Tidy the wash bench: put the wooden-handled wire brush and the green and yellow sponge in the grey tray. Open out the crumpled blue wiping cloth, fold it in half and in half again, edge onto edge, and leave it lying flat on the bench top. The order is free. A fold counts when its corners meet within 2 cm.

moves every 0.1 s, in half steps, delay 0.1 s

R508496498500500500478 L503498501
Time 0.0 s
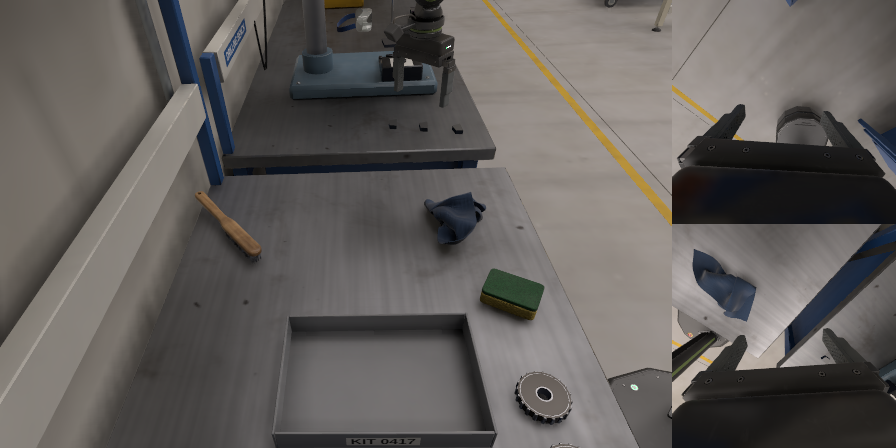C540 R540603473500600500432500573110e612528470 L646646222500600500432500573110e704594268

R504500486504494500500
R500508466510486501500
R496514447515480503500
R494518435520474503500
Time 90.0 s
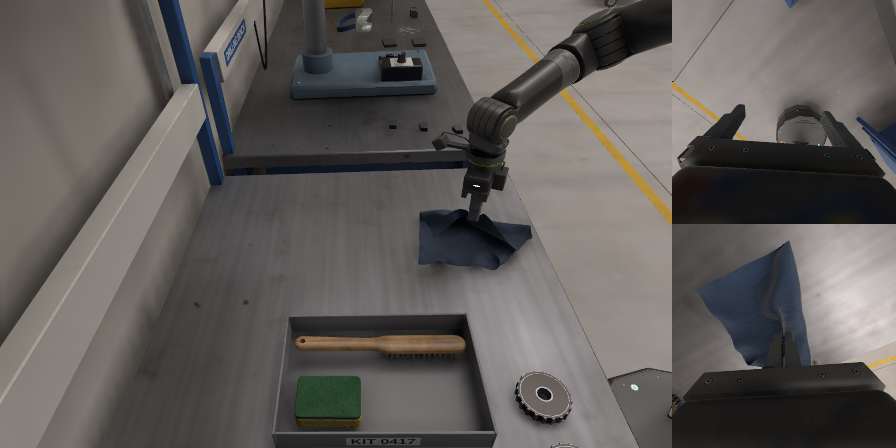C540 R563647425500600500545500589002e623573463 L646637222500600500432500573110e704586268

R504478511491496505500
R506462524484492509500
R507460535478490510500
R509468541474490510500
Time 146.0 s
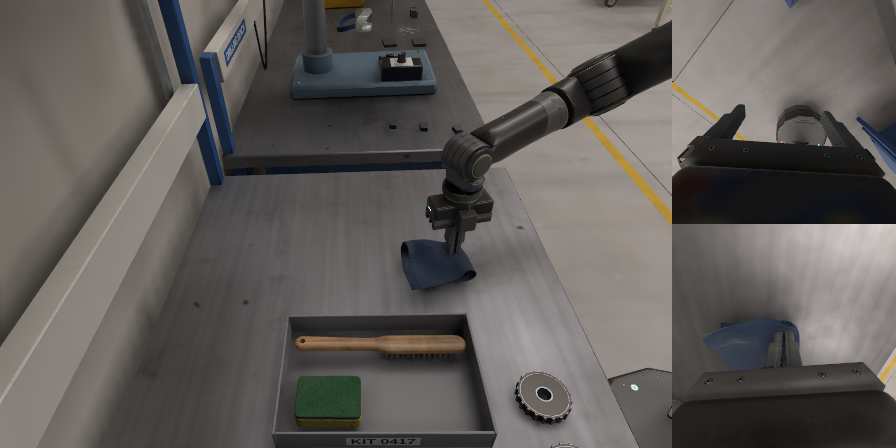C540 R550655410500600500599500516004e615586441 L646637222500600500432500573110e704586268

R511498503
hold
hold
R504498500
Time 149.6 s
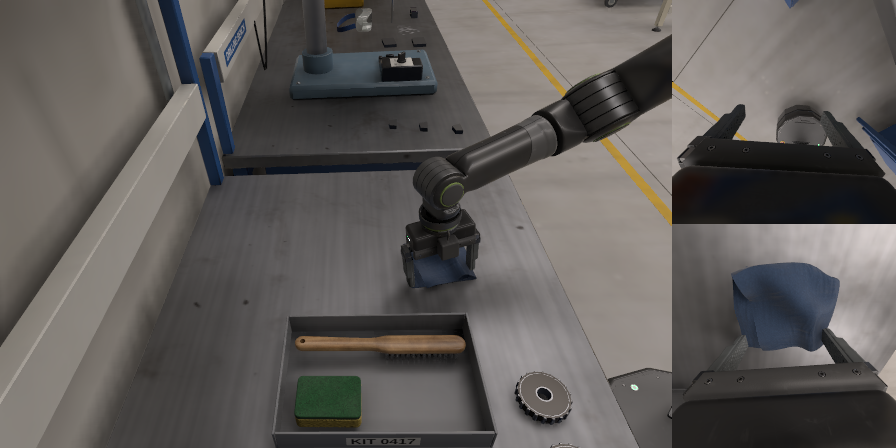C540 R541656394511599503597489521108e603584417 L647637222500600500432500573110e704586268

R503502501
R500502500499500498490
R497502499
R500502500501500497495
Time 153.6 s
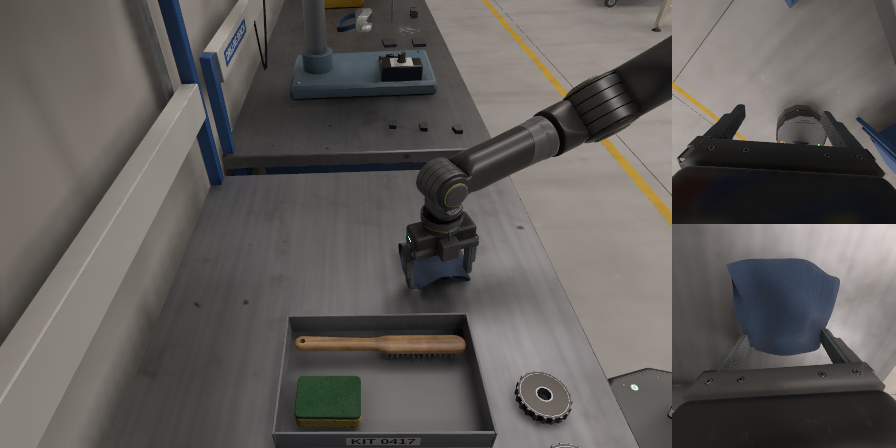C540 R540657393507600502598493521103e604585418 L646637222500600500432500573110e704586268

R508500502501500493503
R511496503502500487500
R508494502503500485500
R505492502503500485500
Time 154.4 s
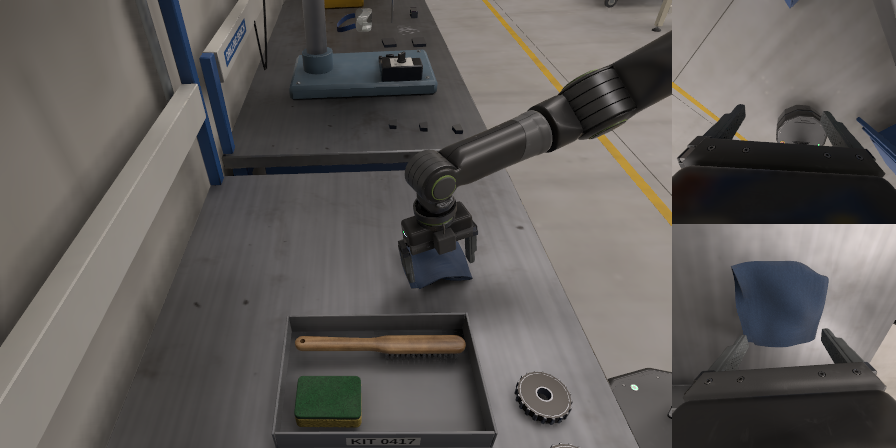C540 R540650394516599503596484521106e601582415 L646637222500600500432500573110e704586268

R474480519499504510500
R469492519497502511500
R468498517498502513460
R475498516500504512473
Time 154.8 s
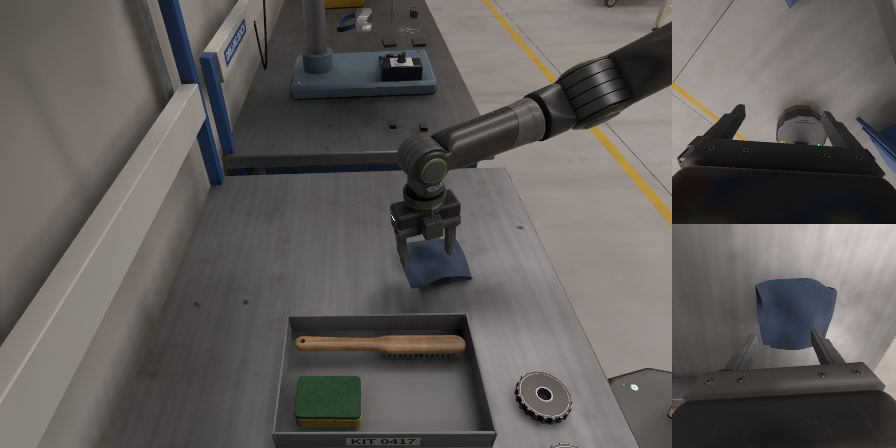C540 R534648398509600501598491519069e599578417 L646637222500600500432500573110e704586268

R488496511
R499496503499500503500
R504496500
hold
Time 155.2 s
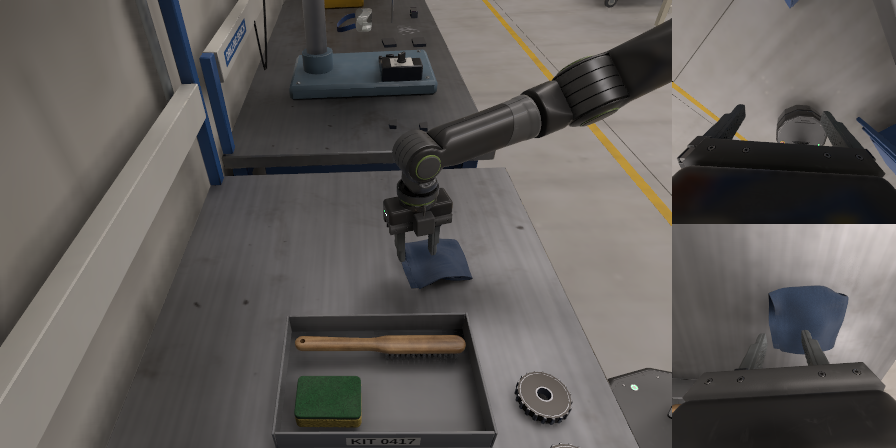C540 R530648400505600501598495517050e598577417 L646637222500600500432500573110e704586268

hold
hold
L503500501
R504496500e494504494 L503508501e494502497
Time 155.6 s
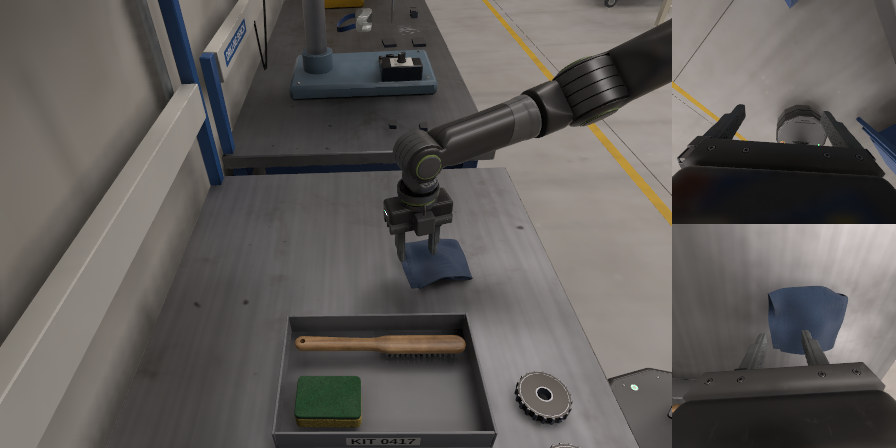C540 R530648400505600501598495517050e598577418 L646637222500600500432500573110e705586268

Re496514500 L503518501e494514497
Re496522505 L504526500e494522497
Re494522506 L504528500e494526497
Re493522504 L504530500e495526498
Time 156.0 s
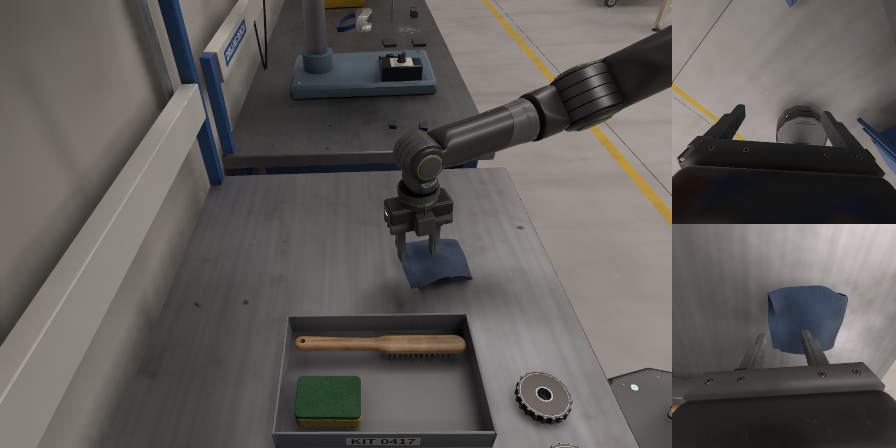C540 R530648400505600501598495517050e598581420 L646642222500600500432500573110e704590268

Re494520501 L504528503e495524498
R504498500e495516498 L504522503e495518498
Re494510494 L503514501e494510497
hold
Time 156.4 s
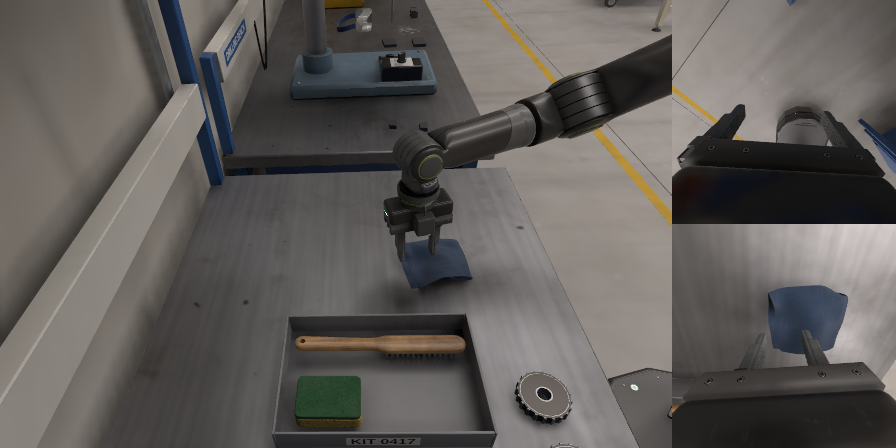C540 R530648400505600501598495517050e598586423 L646648223500600500432500573110e704596268

hold
R504500500
R500514500
R498528501
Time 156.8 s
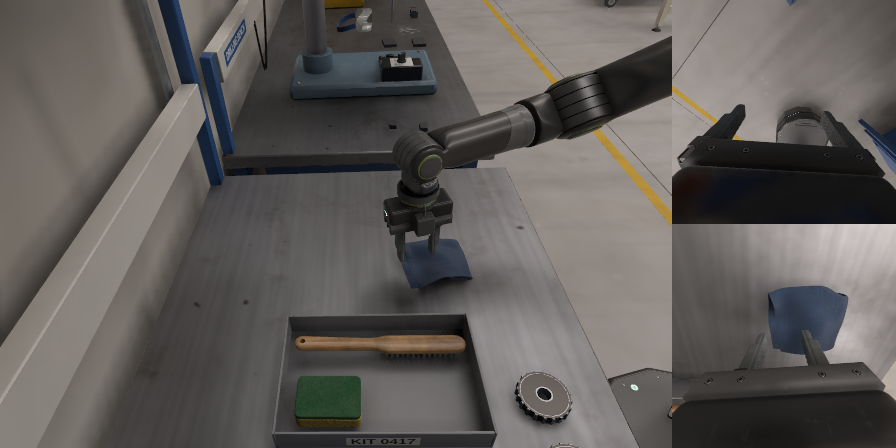C540 R530648400505600501598495517050e597586423 L646649222500600500432500573110e704597268

R497532499
R497528499
R502522499
R504518500
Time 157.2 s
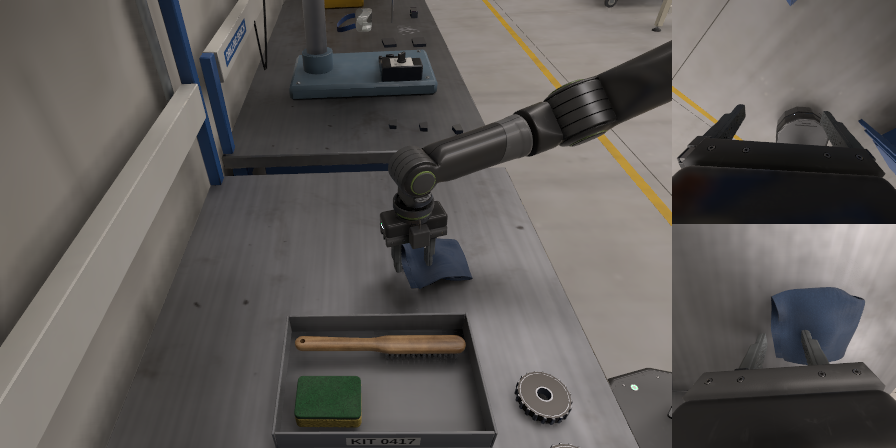C540 R529655400505600501598494517050e596587418 L646649222500600500432500573110e704597268

R505508502
R504500500500500500494
R507500501
R510500501500500500488
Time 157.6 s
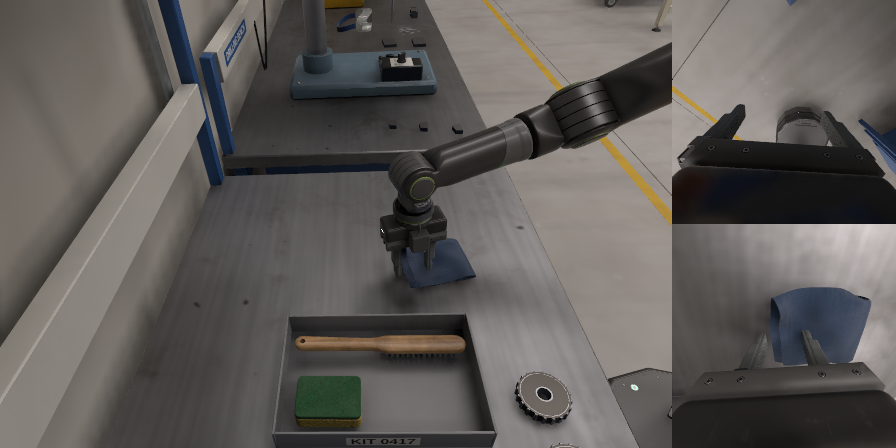C540 R529657400506600501598494517050e596587416 L647649222500600500432500573110e704597268

R511498503
R510498501500500500497
R510500501
R510498501500500504496
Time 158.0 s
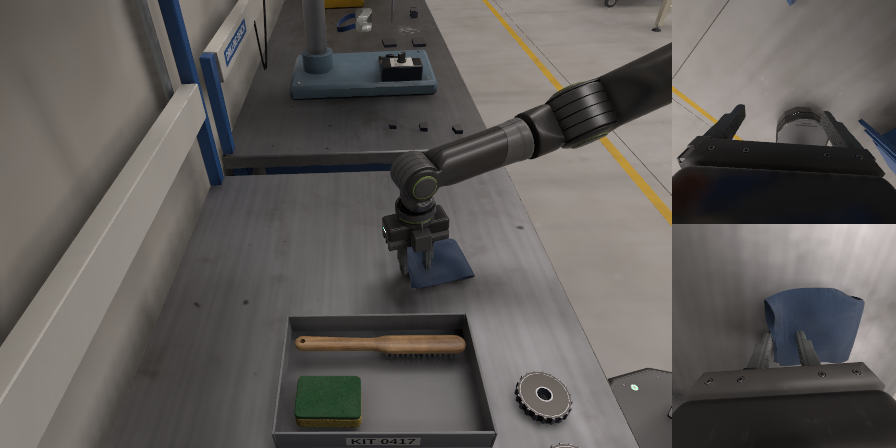C540 R530657400506600501598494518035e597588418 L646649222500600500432500573110e704597268

R510498501498500505500
R510498501498500505493
R510498501
R510498501500500500493
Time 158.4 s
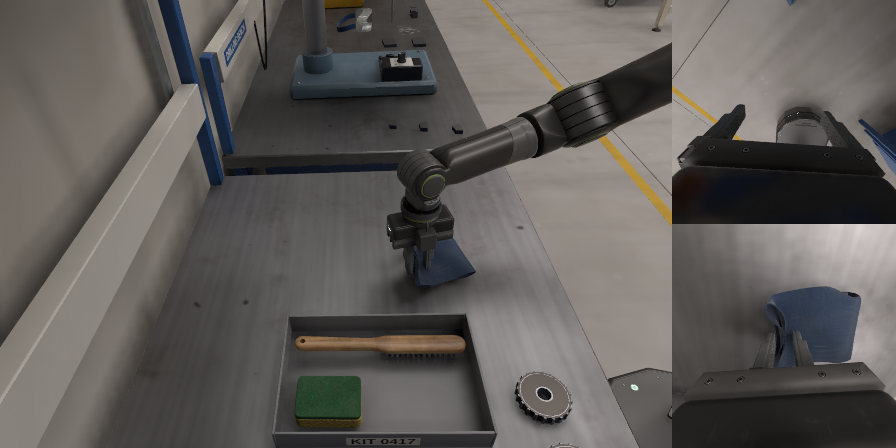C540 R532657400503600500598497518024e599589421 L646649222500600500432500573110e704597268

R511500503
R511500503500500500493
R513498502
R513500502500500500496
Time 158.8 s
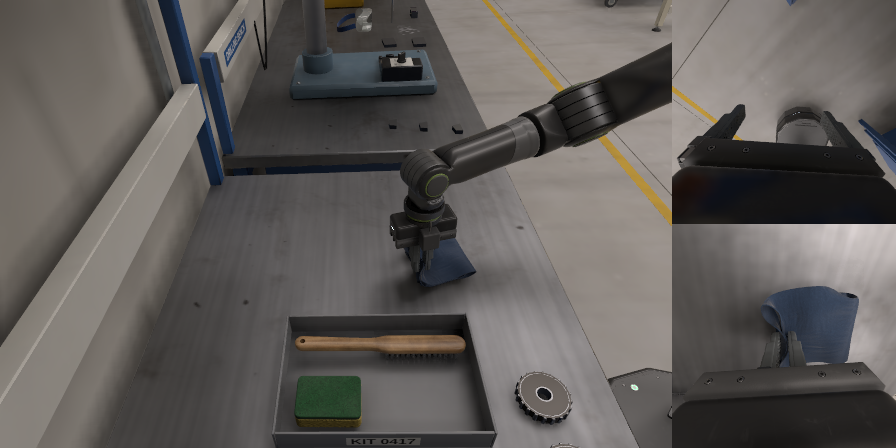C540 R533657400503600500598497518011e601590423 L646649222500600500432500573110e704597268

R511500503501500497500
R510500501501500497497
R507500501
R507500501500500500504
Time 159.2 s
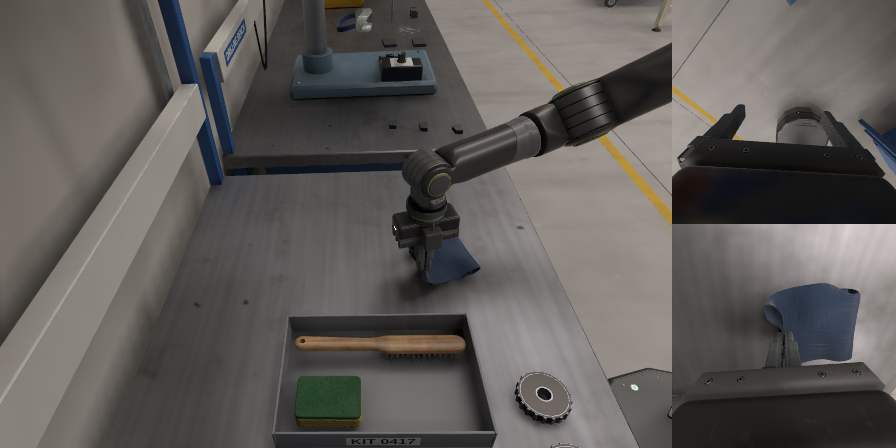C540 R534657401504600501598496518003e601591424 L646649222500600500432500573110e704597268

hold
hold
R503498501
hold
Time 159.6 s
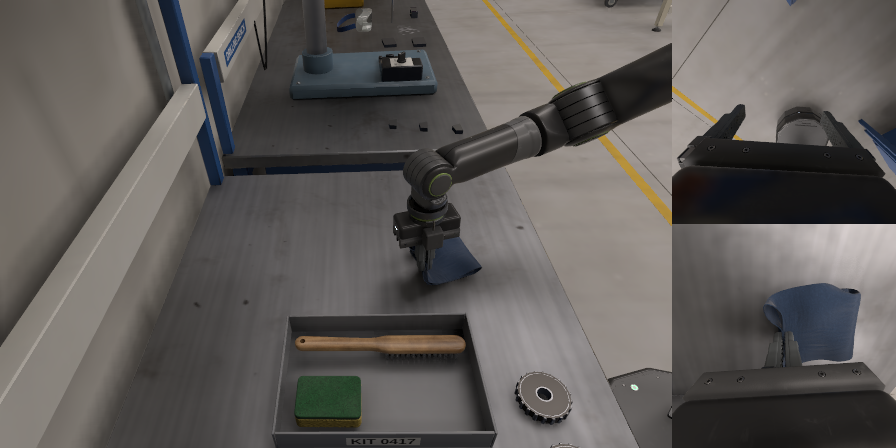C540 R535657401504600501598496518004e601591424 L646649222500600500432500573110e704597268

hold
R504498500
hold
R503498501500500500495
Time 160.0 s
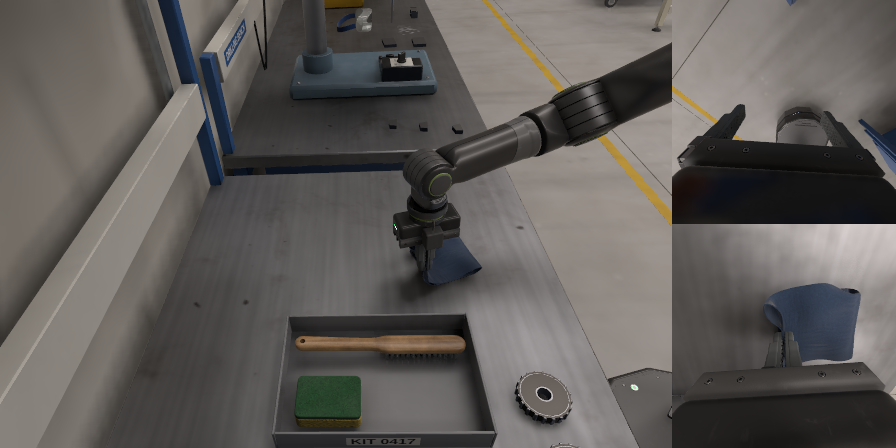C540 R535657401504600501598496518004e601591424 L646649222500600500432500573110e704597268

hold
hold
hold
hold
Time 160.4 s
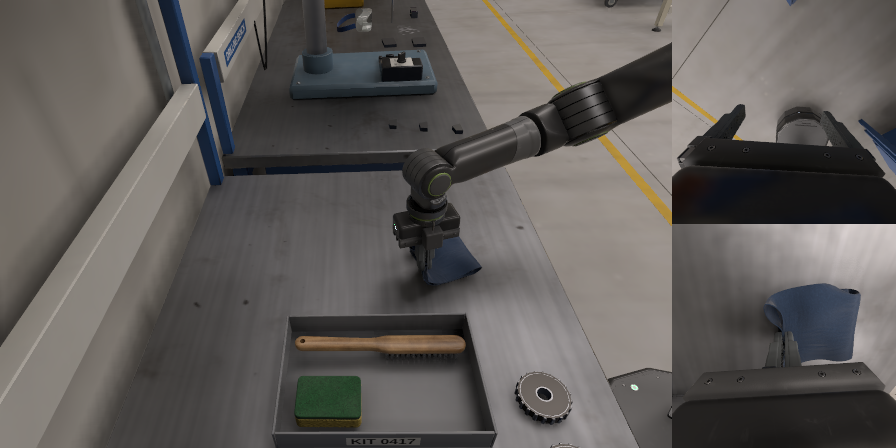C540 R535657401505600501598495518003e601591424 L646649222500600500432500573110e704597268

hold
hold
hold
R504496500
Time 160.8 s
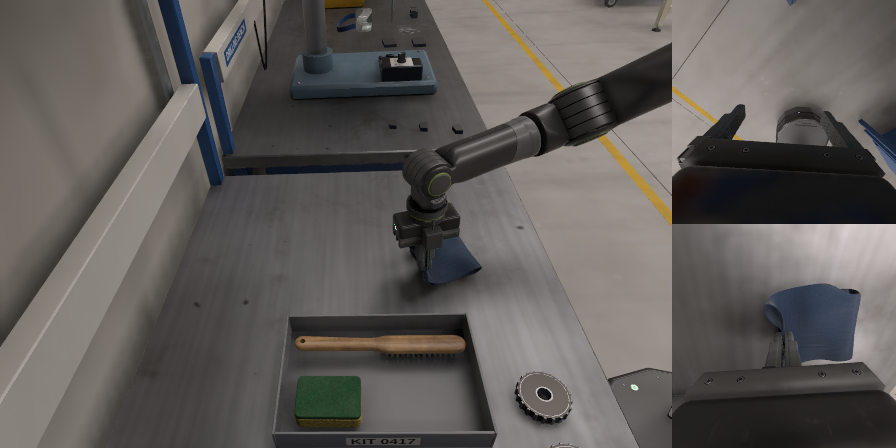C540 R535657401505600501598495518003e601591424 L646649222500600500432500573110e704597268

R510476501498504505500
R519452501499508510500
R531440503
R542440507
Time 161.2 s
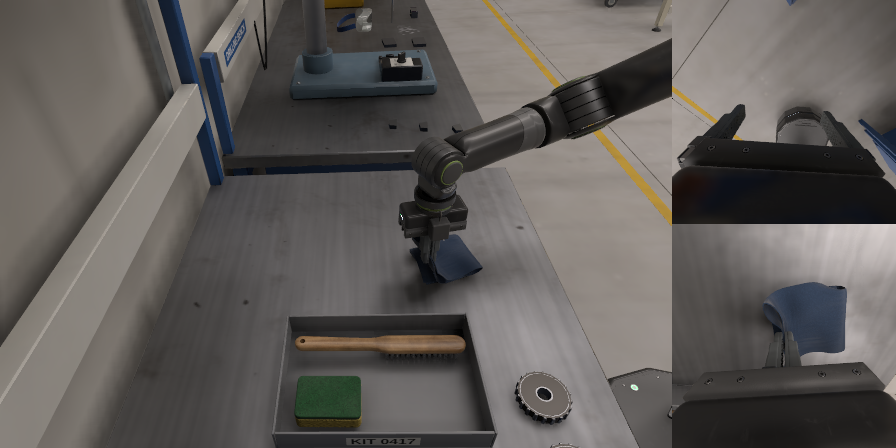C540 R537650401500600500599500514003e604591430 L646649222500600500432500573110e704597268

R550444504
R555452504
R556462506
R551472506
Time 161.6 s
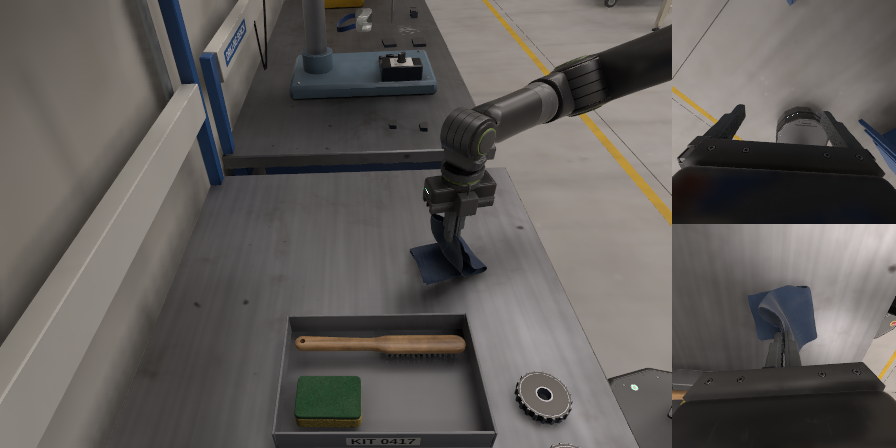C540 R548639402500600500599500515003e608587443 L646649222500600500432500573110e704597268

R534482504
R514492501
R504498500
hold
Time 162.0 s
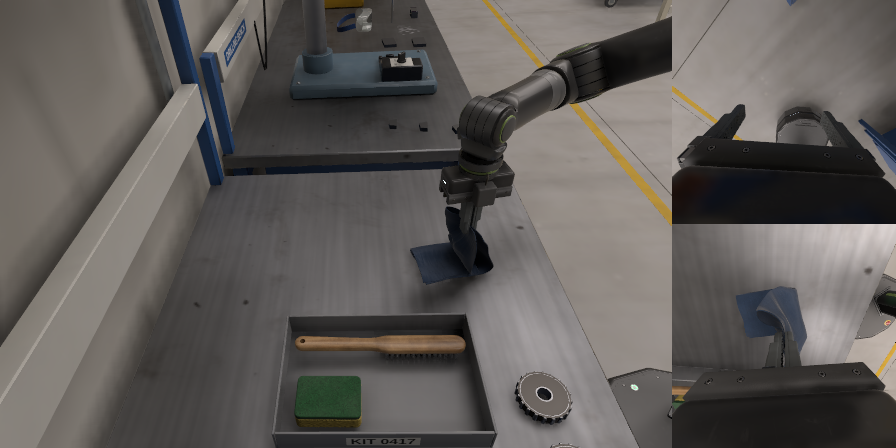C540 R553636403500600500599500514003e610584450 L646649222500600500432500573110e704597268

hold
hold
hold
R504498503
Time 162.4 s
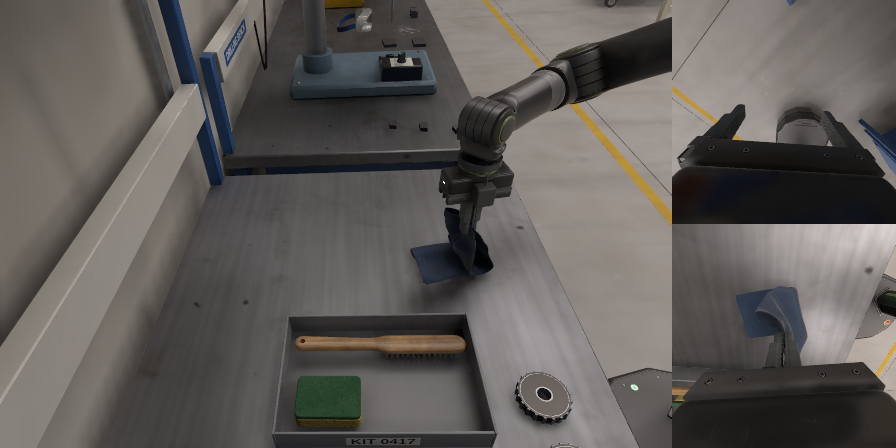C540 R553636403500600500599500514003e610584450 L646649222500600500432500573110e704597268

hold
hold
hold
hold
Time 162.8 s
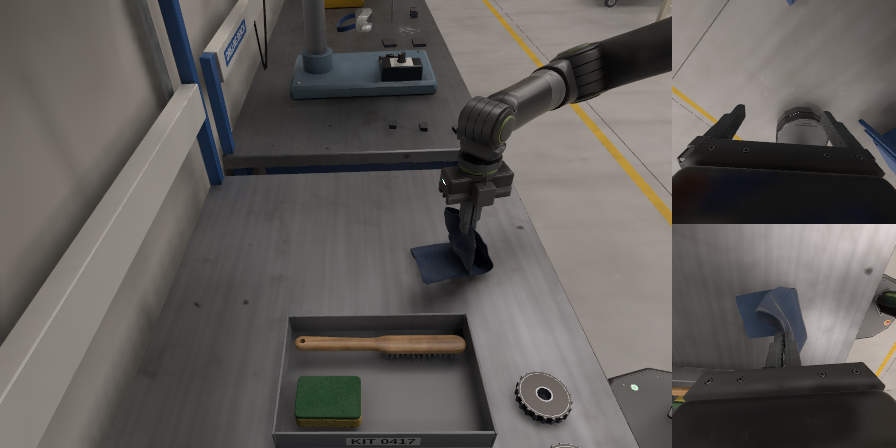C540 R553636403500600500599500514003e610584450 L646649222500600500432500573110e704597268

R484508504498498501500
R464522508498494501500
R459530509501494502500
R462530505
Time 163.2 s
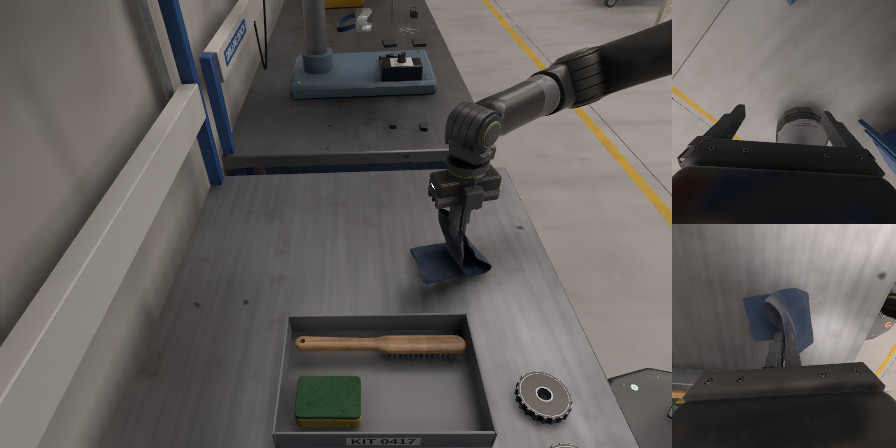C540 R548640404500600499599500517003e609585447 L646649222500600500432500573110e704597268

R470532500501498502500
R477532499
R481532499
R484528500
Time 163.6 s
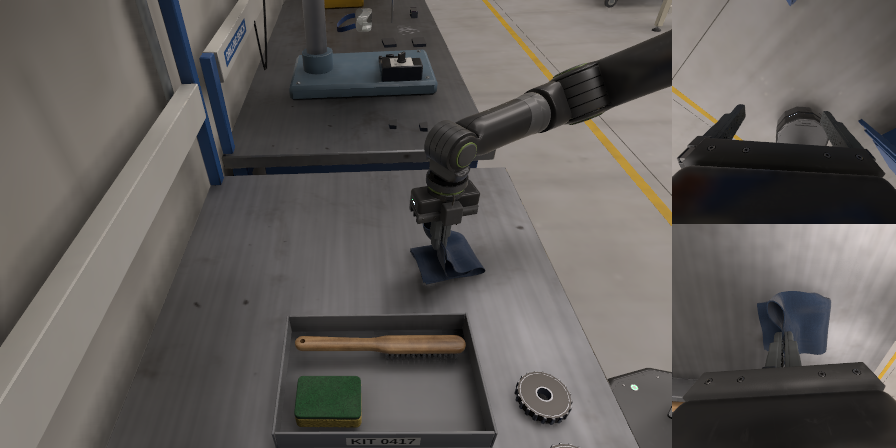C540 R541648405500600500598500518003e607589439 L646649222500600500432500573110e704597268

R493516499
hold
hold
hold
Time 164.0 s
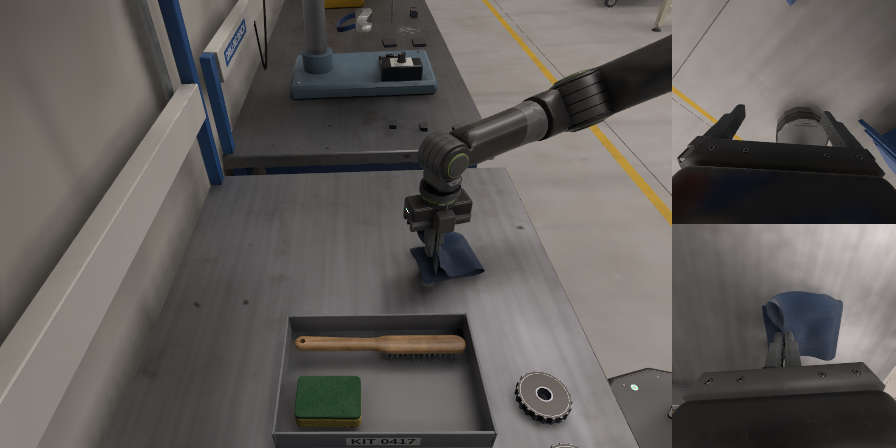C540 R539651404500600500598500518003e606590436 L646649222500600500432500573110e704597268

hold
hold
R497506499
R490516499
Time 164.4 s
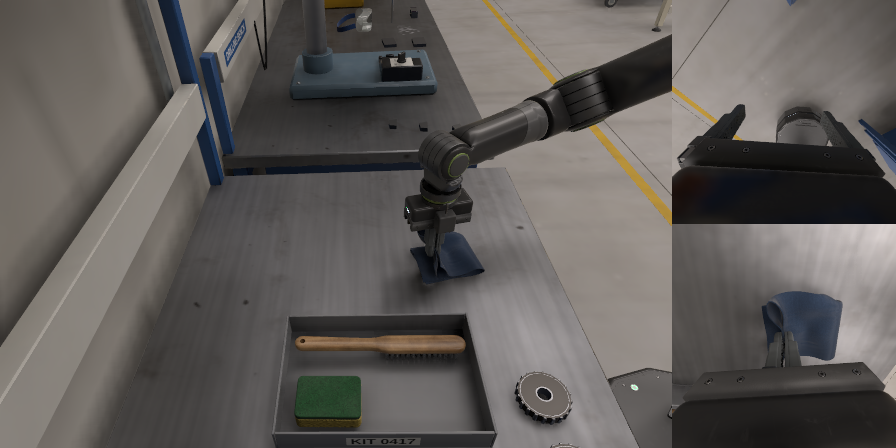C540 R539651405500600500598500518003e606590436 L646649222500600500432500573110e704597268

R489518497
R493514499
R495512498
R497512499
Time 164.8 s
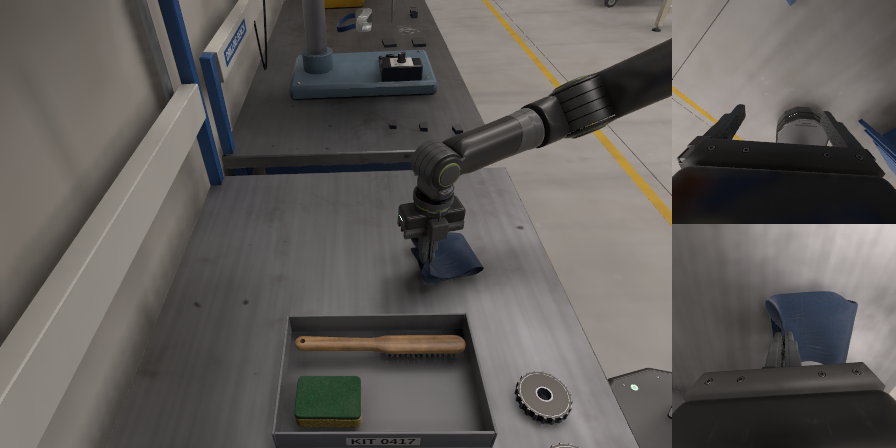C540 R536656404500600500598500518003e604591431 L646649222500600500432500573110e704597268

R500506500
R500500500500500500510
R497500499499500503500
R495500498499500503521
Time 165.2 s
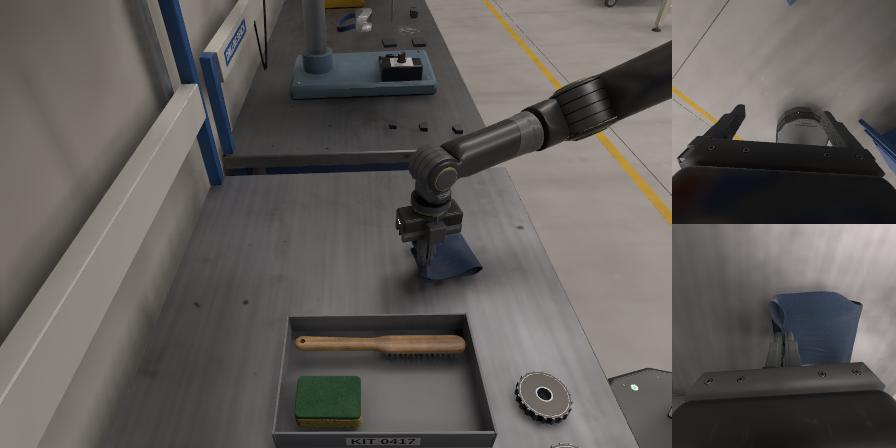C540 R535657404500600500598500518003e604591429 L647649222500600500432500573110e704597268

R493500499500500504500
R493500499498500505521
R493500499
R491500500499500503508
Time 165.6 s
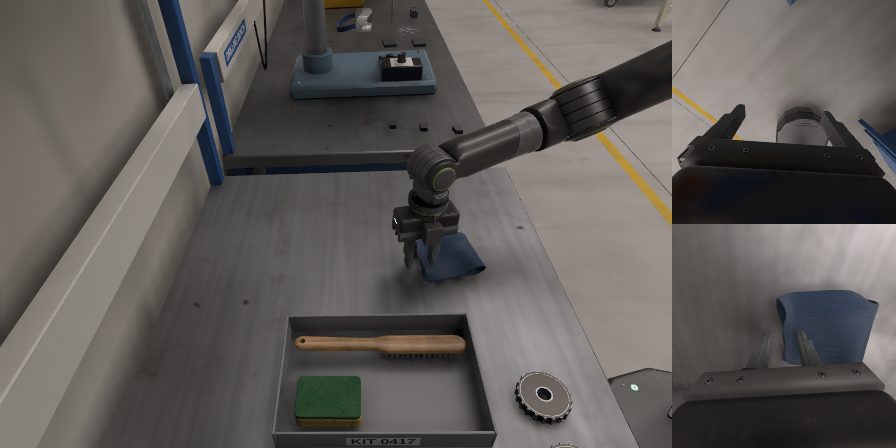C540 R533657403497600499598503519036e603591429 L646649222500600500432500573110e704597268

R490500499500500504500
R495500498500500504500
R497500499
hold
